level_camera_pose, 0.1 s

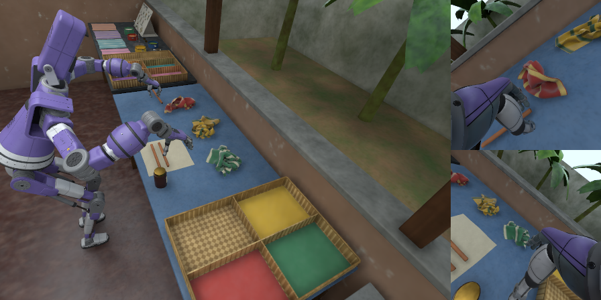R -137 762 844, 0 100 0, 80 0 60, 96, tips 15 -12 123, 21 106 124, 4 106 125, -13 107 122. L -406 934 1590, 0 100 0, -89 0 -46, 31, tips 15 -24 125, 21 -71 126, 4 -70 126, -12 -71 122. Base. Camera 1025, 7 66 75, 99 -11 0
R466690461500600500580500560096t500500500i500500500m500500500r500500500 L399733648500600500411500454031t500500500i500500500m500500500r500500500 B500500500

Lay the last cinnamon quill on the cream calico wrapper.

R466691461 L397735659500600501412500452032r500499500
